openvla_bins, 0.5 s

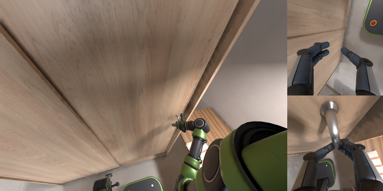R 272 234 834, -6 18 98, 99 -10 8, 0, tips 0 -7 142, 12 4 143, -12 13 145. L -266 672 806, -12 26 96, 21 95 -23, 29, tips 0 24 145, 12 -22 147, -12 -23 147. Base. Head -14 46. Camera 1814, 0 -70 -72

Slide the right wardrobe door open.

78 137 119 128 128 128 0 128 128 128 128 128 128 128 128 128 128 128 128 128 128 128 58 128 128 128 128 128 128 128 128 128 128 128 128 128 128
